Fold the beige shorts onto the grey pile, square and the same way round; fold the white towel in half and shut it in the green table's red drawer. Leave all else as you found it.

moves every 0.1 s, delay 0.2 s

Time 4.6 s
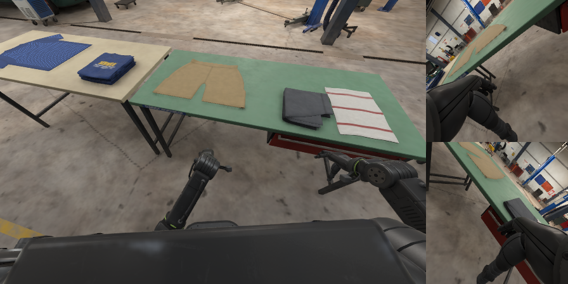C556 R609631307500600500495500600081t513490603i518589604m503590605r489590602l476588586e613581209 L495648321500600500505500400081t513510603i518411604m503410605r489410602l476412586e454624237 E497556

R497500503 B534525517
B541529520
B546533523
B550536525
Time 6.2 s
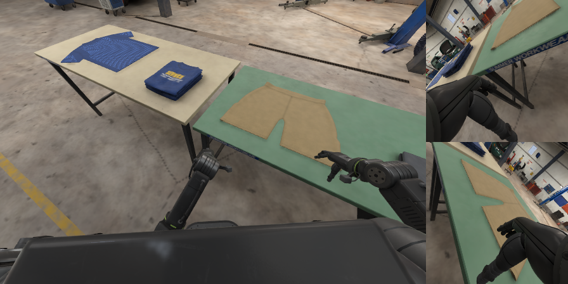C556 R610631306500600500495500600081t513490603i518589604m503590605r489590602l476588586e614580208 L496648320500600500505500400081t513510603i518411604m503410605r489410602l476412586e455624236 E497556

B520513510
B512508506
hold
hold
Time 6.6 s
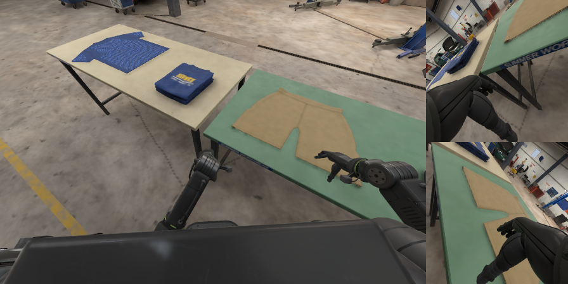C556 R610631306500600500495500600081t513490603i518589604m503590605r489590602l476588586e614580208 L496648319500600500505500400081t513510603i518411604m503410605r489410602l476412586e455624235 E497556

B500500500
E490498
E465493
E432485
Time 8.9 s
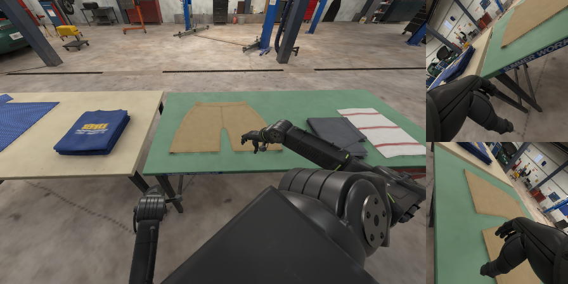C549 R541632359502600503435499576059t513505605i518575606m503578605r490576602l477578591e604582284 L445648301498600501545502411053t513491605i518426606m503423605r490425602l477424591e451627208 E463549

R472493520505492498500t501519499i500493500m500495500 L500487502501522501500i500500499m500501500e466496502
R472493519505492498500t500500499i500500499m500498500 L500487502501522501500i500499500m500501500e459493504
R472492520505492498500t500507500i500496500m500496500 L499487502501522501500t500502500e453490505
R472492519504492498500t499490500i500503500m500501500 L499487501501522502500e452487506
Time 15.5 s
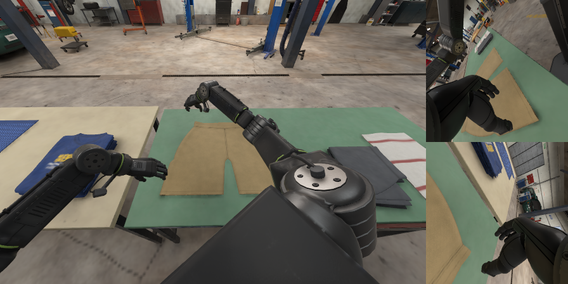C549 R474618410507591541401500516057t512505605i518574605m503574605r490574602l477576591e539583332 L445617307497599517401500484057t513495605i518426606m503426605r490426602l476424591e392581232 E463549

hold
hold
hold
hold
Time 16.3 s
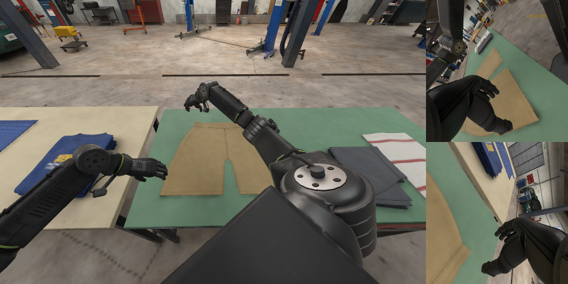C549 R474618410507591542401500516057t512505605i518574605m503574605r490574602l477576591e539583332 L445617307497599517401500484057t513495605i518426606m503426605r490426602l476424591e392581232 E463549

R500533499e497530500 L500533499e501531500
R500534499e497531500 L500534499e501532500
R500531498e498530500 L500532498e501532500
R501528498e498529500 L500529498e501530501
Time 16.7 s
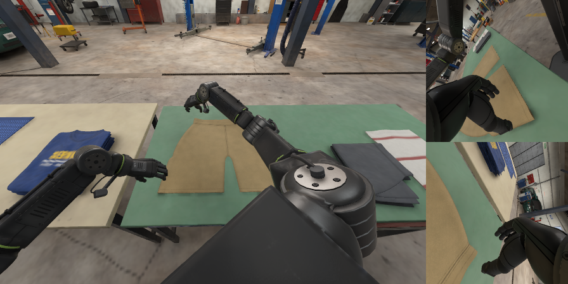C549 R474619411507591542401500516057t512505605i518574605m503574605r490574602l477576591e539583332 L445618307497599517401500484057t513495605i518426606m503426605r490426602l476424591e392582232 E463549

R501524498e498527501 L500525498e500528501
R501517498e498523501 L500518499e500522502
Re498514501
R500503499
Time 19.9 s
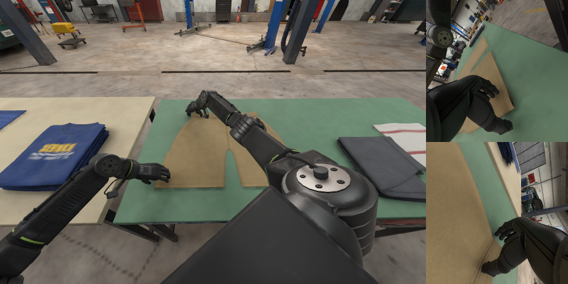C549 R473632417507591542401500516057t512505605i518574605m503574605r490574602l477576591e528582332 L444631312497599517401500484057t513495605i518426606m503426605r490426602l476424591e396587234 E463549

R501504500
L500501500
R501503499t501501500
Rt501501499 L500502500
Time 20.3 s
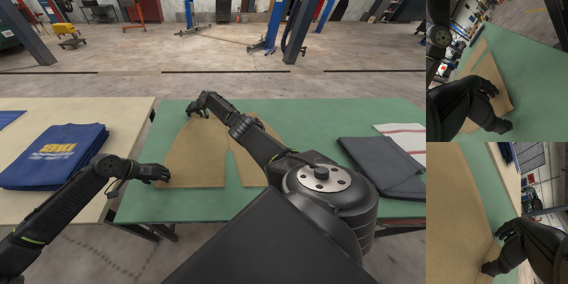C549 R473632418506591542401499515057t512504605i517574605m503574605r490574602l477576591e526581333 L444631312497598517401500484057t513495605i518426606m503426605r490426602l476424591e396587234 E463549

hold
hold
Rt501502500 L500500500
Ri501500500
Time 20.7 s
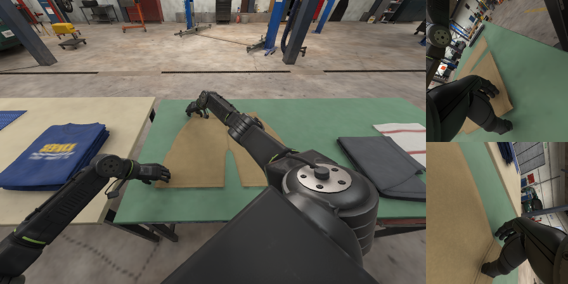C549 R473632418506591542401499515057t512504604i517574605m503574605r490574602l477576591e527582333 L444632312497599517401500484057t513495605i518426605m503426605r490426602l476424591e396588234 E463549

Li500500499
Rt501502501
Li500501499
Ri502501500 L500501500500500499500
L500501500500500498500i500501500
L500502500500500497500
L499502500500500496500i500500501
hold
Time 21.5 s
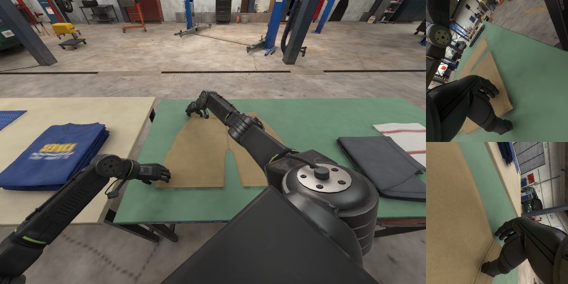C549 R473632418506591542401499516057t513505605i518574605m503574605r490574602l477576591e526581333 L444632312499599517401501484056t513495605i518426605m503426605r490426602l476424591e396588234 E463549

Ri501500501
L500502499
hold
hold
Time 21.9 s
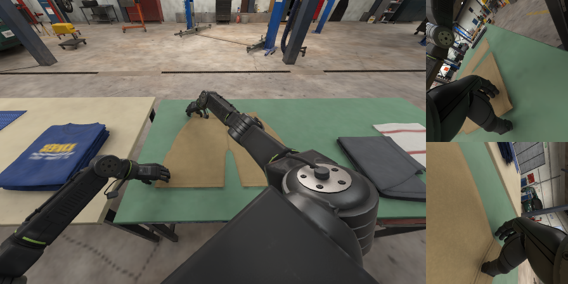C549 R473632418506591542401499516056t513505605i518574606m503574605r490574602l477576591e526581333 L444632312501599517401504484056t513495605i518426605m503426605r490426602l476424591e396588234 E463549

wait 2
R501503499t500505500i500497500m500495500r500495500l500494500 Lt500496500i500504500m500505500r500505500l500507500
R502503499 L502502500
R504503499m500495500r500495500l500495500 L503502500i500504500m500505500r500505500l500506500
R505503499t500504500i500496500m500495500r500495500l499495500 L504502500t500495500i500504500m500505500r500505500l500506500
R506503499t500504500m500495500r500495500l500494500 L505502499i500505500m500505500r500505500l500506500
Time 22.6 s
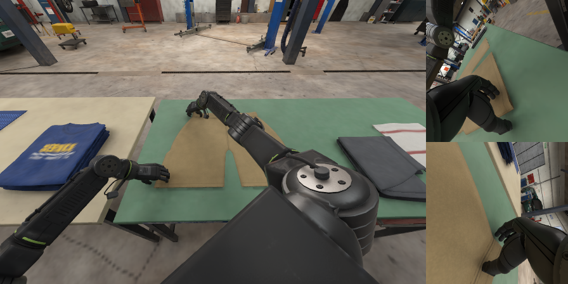C549 R473632418506591542401499515052t512507605i517573606m503570605r490570602l477570592e526581333 L444632312501599517401504484053t512494605i518429605m503430605r490430602l477431591e397588234 E463549

R506503499t500504500m500495500r500495500 L505502499t501495500m500505500r500505500l500506500
R506503499t500505500i501496500m500495500r500495500l500495500 L505502499t501495500i500505500m500505500r500505500l500506500
R506503499t500505500m500495500r500495500l500494500 L505502499t501495500i500505500m500505500r500505500l500506500
R506503499i501496500m500495500r500495500 L505502500t501495500i500505500m500505500r500505500l500505500
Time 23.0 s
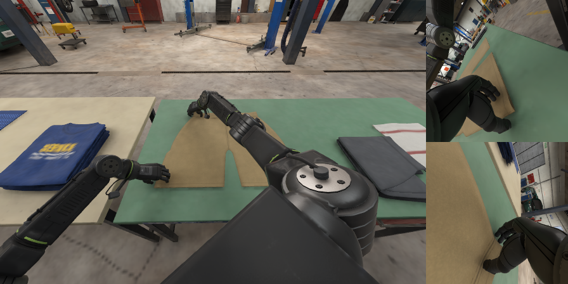C549 R474632418506591542401499516045t512511605i517573605m503563605r490564602l477564592e528582333 L445632312501599517401504484044t512492604i517433605m503437605r490436602l477439591e397589234 E463549

R506503499t500505500i501495500m500494500r500495500l500495500 L505502500t501494500i500505500m500505500r500505500l500505500
R506502499m500494500r500495500l500495500 L505502500t501494500i501505500m500505500r500505500l500505500
R506503500t500505500i501495500m500494500r500495500l500495500 L505502499t501494500i501506500m500505500r500505500l500505500
R506503500t500505500i501495500m500494500r500495500l500495500 L505502499t501494500i501506500m500505500r500505500l500505500
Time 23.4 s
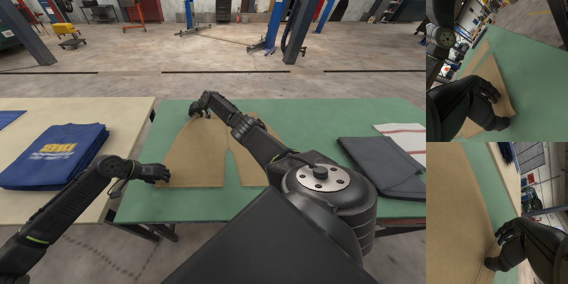C549 R475632418506591542401499516036t513515605i517571605m503557606r490557602l477557592e529583333 L446632312502599517401504484034t512487604i517438606m504443605r490443602l477445591e397589235 E463549

R506503499m500494500r500495500l500495500 L505502499t501494500i500506500m500505500r500505500l500505500
R506503499t499505500i500495500m500494499r500495500l500495500 L504502499t500495500i500506500m500505500r500505500l500505500
R505503499t499504500i500495500m500494499r500494500l500495500 L504502499t500494500i500506500m500506500r500505500l500505500
R505503499t499504500m500494500r500494500l500495500 L504502499t500494500i500507500m500506500r500505500l500505500
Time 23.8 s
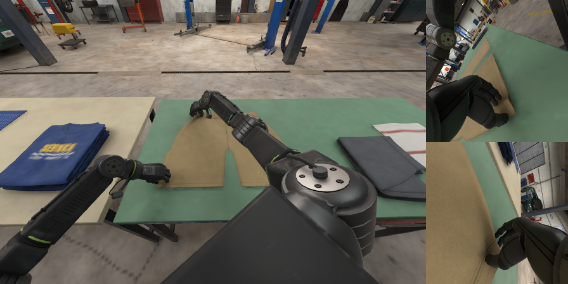C549 R477632418506591542401500516027t513520604i517568605m503550606r490551602l477551592e530583333 L448632313502598517401505484022t513481605i517443606m504449606r490449602l476451592e398589235 E463549

R505503499t499505500i500495500m500495500r500494500l500495500 L504502499t500494500i501507500m500506500r500505500l500505500
R505503499i501495500m500495500r500494500l500495500 L504503499t500494500i501508500m500506500r500505500l501505500
R506503499t499505500m500494500r500494500l500495500 L504503499t500494500i501508499m500506499r500506500l501504500
Rt499505500i501495500m500494500r500494500l501495500 Lt500493500i500509499m500506499r500506500
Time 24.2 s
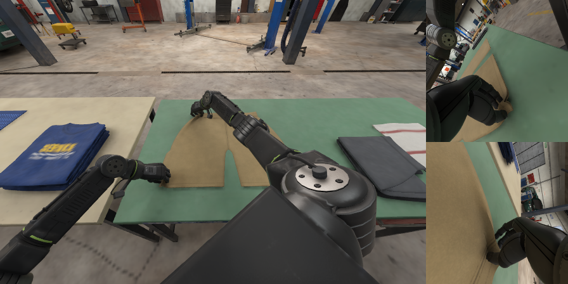C549 R477632418506591542401500516019t513524605i517566605m503545606r490545603l476545592e531583333 L449632313502598517401505484012t512476605i517449606m504455606r490454602l476457592e398589235 E463549

Rt499505500i500495500 L502503498t500493499i500508498m500505499r500506500
Rt499506500 L501502498t501492499i500502499
Rt500506500i500494500m500498499 Lt501491499i500501499
Rt500508500 L500503499t503482494i499510496m500504497
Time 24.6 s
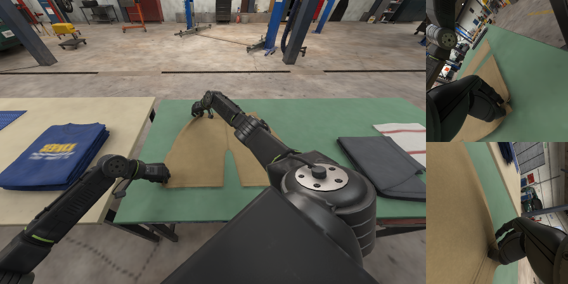C549 R478632418506591542401499516011t513528605i517564606m503540606r490538603l477540592e532584333 L450632313502598517401505484002t511472605i518455606m503460606r489462603l477460592e398589236 E463549

Rt500503499i501494500 Lt505469485i498519492m501509495
Ri501493500 L500503499500500500500t507460475i497525488m502513492
Ri500493499
Ri500492499
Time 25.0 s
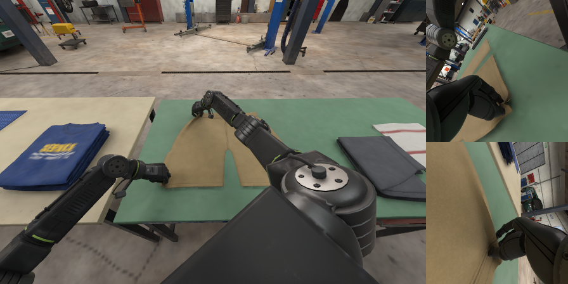C549 R478632418506591542401499516009t513530606i517561606m503541606r490538603l477540592e532584333 L450632313502598517401505484000t511469605i518457606m503459606r490462603l477460592e398589236 E463549

Ri500491499
Lt507461476i497523488
Ri501493499 Lm502514492
Ri501493499
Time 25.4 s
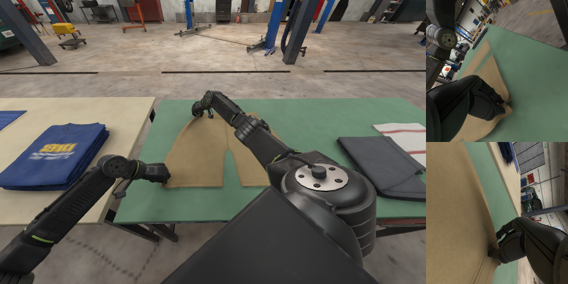C549 R478632418506591542401499516007t513529605i517556606m503540606r490538603l477540592e532584333 L450632313502598518401505484000t511469605i518457606m503459606r490462603l477460592e398589236 E463549

Ri500493499 Lt507460476
Ri500493499
Ri500493499
Ri500493499
Ri500493499
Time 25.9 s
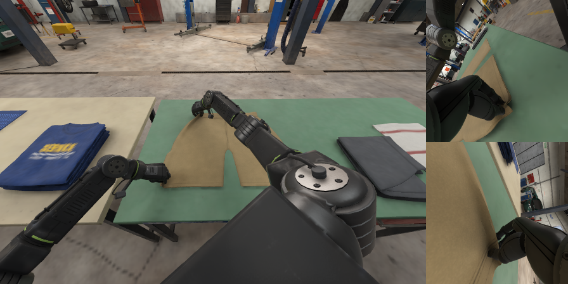C549 R478632418506591542401499516005t513529605i517552606m503540606r490538603l477540592e532584333 L450632313502598518401505484000t511469605i518458606m503459606r490462603l477460592e398589236 E463549

Ri500493499
Ri500492499
Ri500492499
Ri500491498
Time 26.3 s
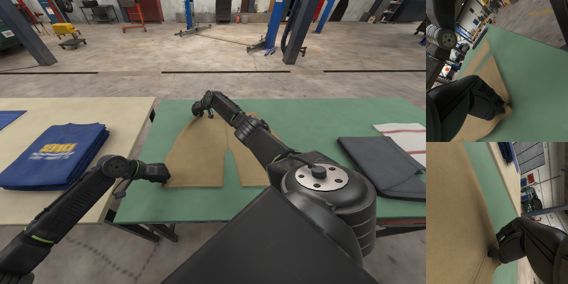C549 R478632418506591542401499516004t513529605i517550606m503540606r490538603l477540592e532583333 L450632313502598518401505484000t511469605i518458606m503459606r490462603l477460592e398589236 E463549

Rt500505499i500493498
Rt501520493i499488495m501494497
Rt504533484i499481491m501490494
Rt505540476i498476488m502488493
Ri499477488
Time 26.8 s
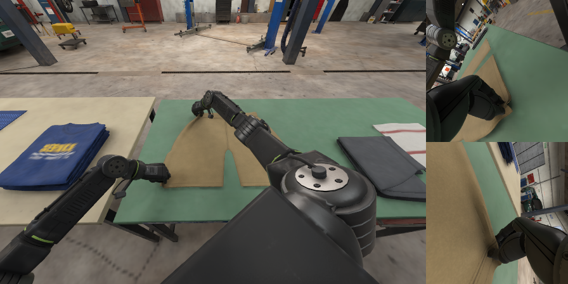C549 R478632418506591542401499516001t513530605i517546606m503540606r490538603l477540592e532583333 L450632313502598518401505484000t511469605i518458606m503459606r490462603l477460592e398589236 E463549

hold
Rt505537477
hold
R501503499i498477488 L500502499
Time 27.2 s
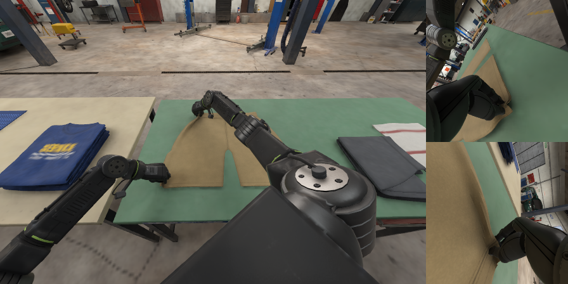C549 R479632418506591542401500516000t513533604i518545606m502539606r490538603l477540592e532583333 L450632312502598517401505484000t511469605i518458606m503459606r490462603l477460592e398589235 E463549

R501502499 L500501499
L500500499
R501501499
L500500499
R501500499 L500499499
hold
R501499498 L500499499
R502496498 L503495499
R503492498 L507490499
R504487498 L512484499
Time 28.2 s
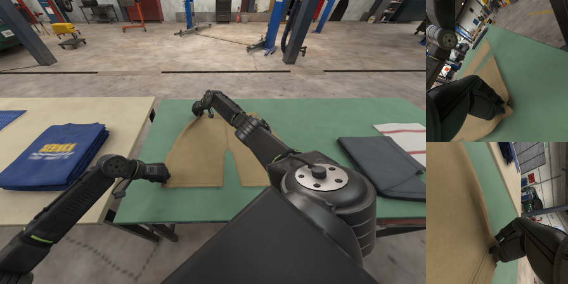C549 R479631418507591542401500516000t514533604i518545606m502539606r490538603l477540592e533583332 L450631312502599517401505484000t511469605i518458605m503458606r490462603l477460592e398589235 E463549

R505482498t504532482i498479490m502489494 L517479498
R506480499t502524488i498483493m502492495 L520476499
R506480499t501517493i499487495m501493496 L522476499
R505485498 L518481499
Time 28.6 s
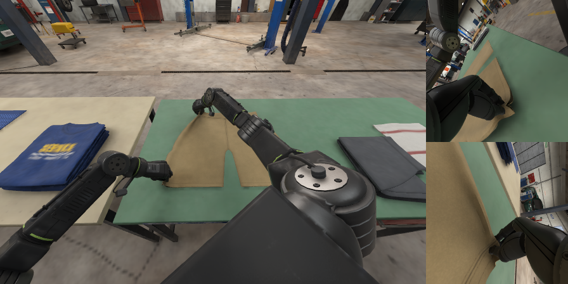C549 R480627417507591542401500516000t514534604i518546606m503540606r490538603l477540592e536583332 L454626312502598517401504484000t511469605i518458605m503458606r490462603l477460592e398587237 E463549

R504490498t500518493
R502495498
hold
hold
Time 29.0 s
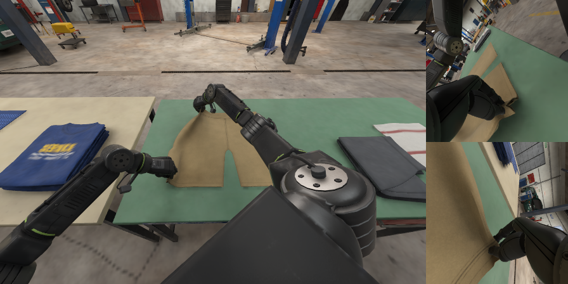C549 R481623417507591542401500516000t514534604i520545606m502539606r490538603l477540592e538582333 L458621312502599517401504484000t511469605i518458605m503458606r490462603l477460592e399586239 E463549

hold
hold
Lm502515492
hold
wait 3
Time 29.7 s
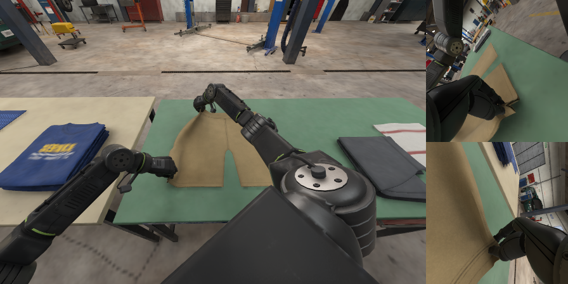C549 R482623417507591542401500516000t514534604i520546606m502539606r490538603l477540592e538582333 L459621312502599517401505484000t512469605i518458605m502459607r490462603l477460592e399586239 E463549

Li497523487
hold
hold
hold
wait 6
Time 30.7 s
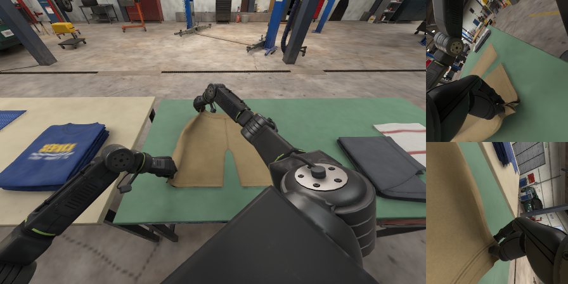C549 R482623417507591542401500516000t514534604i520546606m502539606r490538603l477540592e538582333 L459621312502598517401505484000t512467605i518458606m502460606r490462603l477460592e399586239 E463549

hold
hold
R500498498 L503495499
R500497498 L506490499
R501496499 L512483499
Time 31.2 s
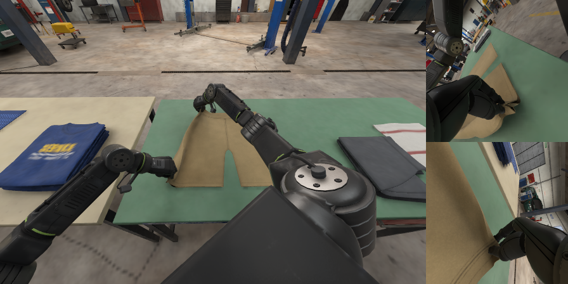C549 R482623417507591542401500516000t514534604i520546606m502539606r490538603l477540592e538582333 L459621312502599517401505484000t512467605i518458606m502460606r490462603l477460592e399586239 E463549

R502495499 L516477499
R503494499 L521472499
R504493498 L525468499
R504492498 L528466499
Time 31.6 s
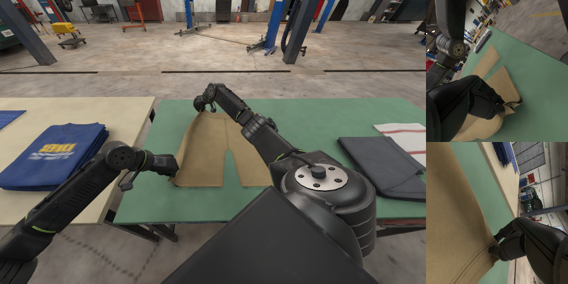C549 R482623418507591542401500516000t514534604i520546606m502539606r490538603l477540592e538582333 L462616312502599517401504484000t512467605i518458606m502460606r490462603l477460592e400584242 E463549

R505492498 L530465499e506477522
R506492499 L531465499e505471523
R506492498 L531466499e507471523
R506492498 L533468498e510472523
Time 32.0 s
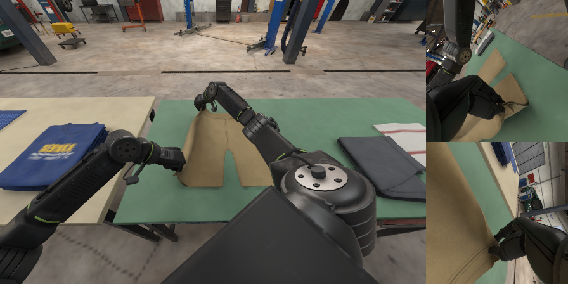C549 R483621417507591542401500516000t514534604i520546606m502539606r490538603l477540592e540582333 L471606312502598517401504484000t512467605i518458606m502461606r490462603l477460592e402578248 E463549

R506492498 L533469498e511469523
R507492499 L532472498e512471521
R507493499 L530475499
R505494498 L524480499
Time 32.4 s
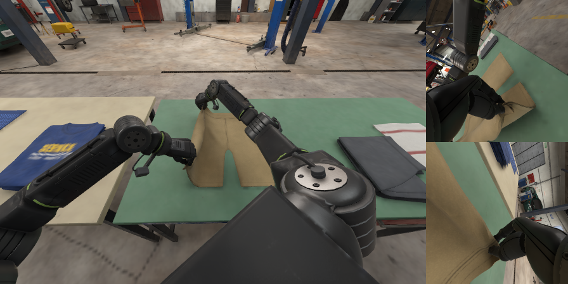C549 R485619417507591542401500516000t514534604i520546606m502539606r490538603l477540592e542581333 L481596313501599517401504484000t512467605i518458606m502461606r490462603l477460592e404568255 E463549

R504495498 L519485499
hold
L506495498
hold
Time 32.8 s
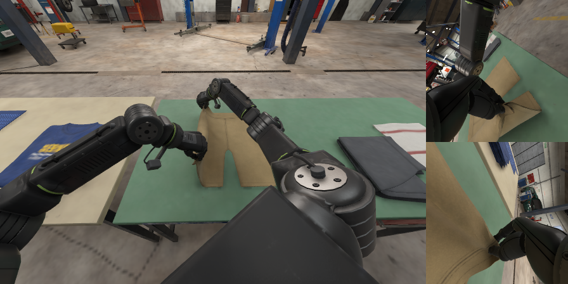C549 R487617417507591542401500516000t514534604i520546606m502539606r490538603l477540592e543581333 L488590313501599517401504484000t512467605i518458606m502461606r490462603l477460592e408564259 E463549

hold
hold
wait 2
B500499500
B496494500
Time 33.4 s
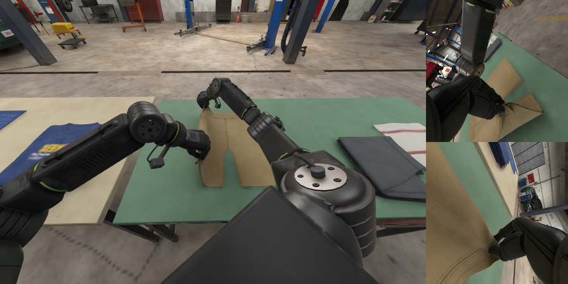C549 R487617418507591542401500516000t514534604i520546606m502539606r490538603l477540592e543581333 L489590313502599517401505484000t512467605i518458606m502461606r490462603l477460592e408564260 E463549

B489485500
B481475500
B474465500
B468457500
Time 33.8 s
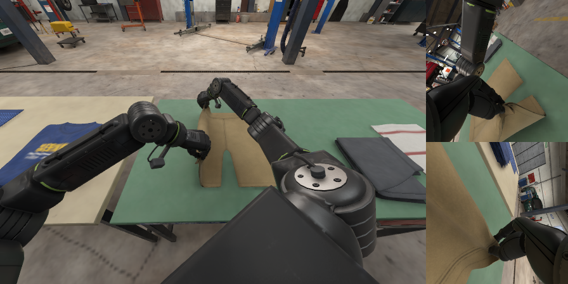C549 R488617417507591542401501516000t514534604i520546606m502539606r490538603l477540592e546581333 L490590312502598517401505484000t512467605i518458606m502461606r490462603l477460592e410564260 E463549

B464451500
B463448500
B463448500
B464451500
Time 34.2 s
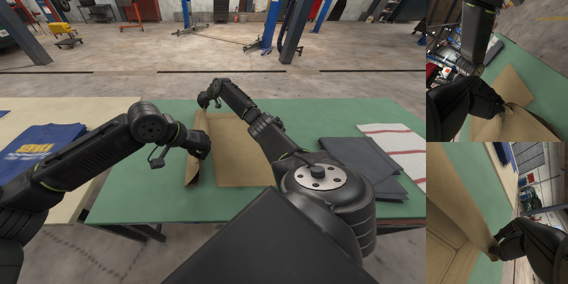C549 R487617418507591542401500516000t515534604i520546606m502539606r490538603l477540592e543581333 L490589313502598517401504484000t512467605i518458606m502461606r490462603l477460592e408564260 E463549

B467456500
B472462500
B479471500
B486481500
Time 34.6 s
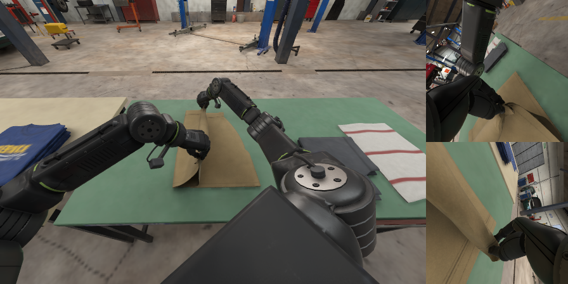C549 R486617417506591542401500516000t514534604i520546606m502539606r490538603l477540592e542581333 L489589313501598517401504484000t512467605i518458606m502461606r490462603l477460592e407564260 E463549

hold
hold
hold
B500499500
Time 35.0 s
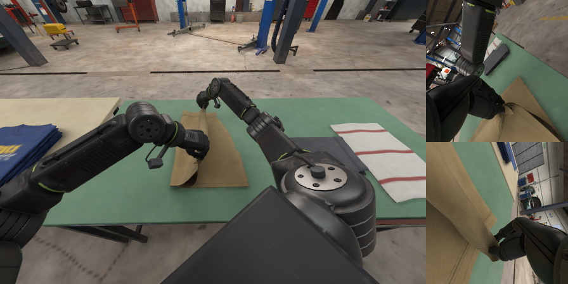C549 R486617417506591542401500515000t514534604i520546606m502539606r490538603l477540592e542581333 L488590313502599517401504484000t512467605i518458606m502461606r490462603l477460592e407564259 E463549

hold
hold
hold
hold
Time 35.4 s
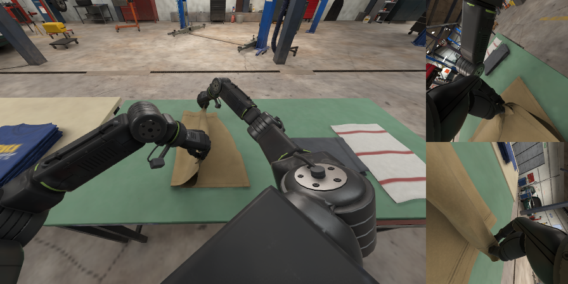C549 R487617417506591542401500516000t514534604i520546606m502539606r490538603l477540592e543581333 L489590313502599517401504484000t512467605i518458606m502461606r490462603l477460592e408564260 E463549

hold
hold
hold
hold
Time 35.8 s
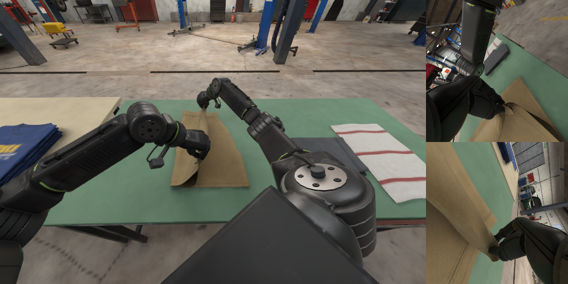C549 R487617418507591542401500516000t514534604i520546606m502539606r490538603l477540592e543581333 L489590313502598517401505484000t512467605i518458606m502461606r490462603l477460592e409564260 E463549

hold
R500499498500500501500 L502502498
R501499498500500502500 L506504498
R502500498500501504500 L512509498
R503501499500501505500 L517512499
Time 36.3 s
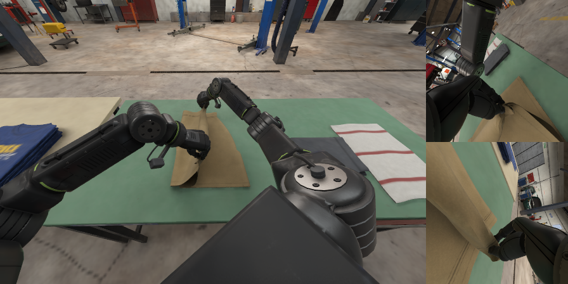C549 R487617417506591542401500516000t514534604i520546606m502539606r490538603l477540592e543581333 L490590313502599517401505484000t512467605i518458606m502461606r490462603l477460592e409564260 E463549

R504502499499501507500 L522516499
R504502499499501508500 L525519498
R505503499499501509500 L526522498
R505503498499502509500 L527523498e518504510
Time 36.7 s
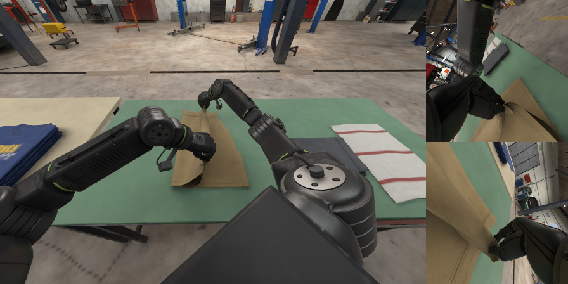C549 R488618418501591541402494516000t514534604i520546606m502539606r490538603l477540592e545583332 L495594313502599517401504484000t512467605i518458606m502461606r490462603l477460592e413567262 E463549

R505504498499502509500 L527524498e516498510
R505504498499502509500 L527524498e517498510
R505504498499501510500 L526524498501501502500
R506505499500501510500 L526525498502502505500
